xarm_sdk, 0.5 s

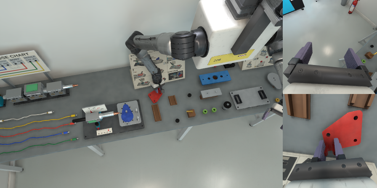R -101 -258 38, 25 8 -97, 32 -95 0, 26. L 372 278 320, 59 -58 -56, -73 -69 -6, 94. Base. Camera 538 -514 1411, -42 8 -91, 21 98 -1
right.set_servo_cartesian([-100.5, -258.3, 38.3, 179.8, -15.2, 18.8])
right.set_gripper_position(233)
left.set_servo_cartesian([372.4, 277.8, 319.9, -174.4, -55.6, -51.3])
left.set_gripper_position(850)
base.move(0.0, 0.0, 0.0)

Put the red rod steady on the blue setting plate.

right.set_servo_cartesian([-100.1, -259.3, 124.5, 179.7, -15.2, 18.6])
right.set_gripper_position(0)
left.set_servo_cartesian([372.3, 277.5, 319.8, -174.4, -55.6, -51.2])
base.move(0.1, 0.0, 0.0)
